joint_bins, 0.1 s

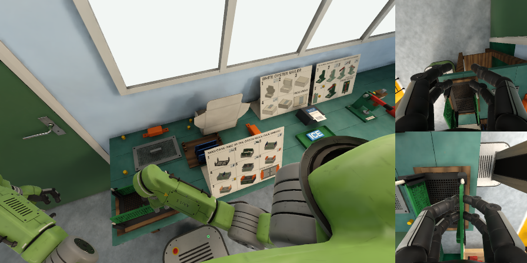R joints -48 -34 68 71 135 130 2, 304 61 962, 0 4 -100, -100 0 0, 0, tips 19 -6 146, 18 8 146, -18 8 144, -18 -7 145. L joints 38 -14 68 59 118 150 -111, 404 451 1034, 0 0 -100, 98 -19 0, 34, tips 19 25 147, 18 -25 147, -18 -25 147, -18 25 147. Torso joints 841. Base. Head -20 53. Camera 100 -29 1679, 56 -20 -80, -34 -94 0

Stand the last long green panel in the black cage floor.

128 132 119 127 134 118 133 0 128 128 128 128 129 129 128 128 128 128 129 126 128 128 128 128 128 128 128 70 128 128 128 128 128 128 128 128 128 128 128 128 128 128 128 128 128 128
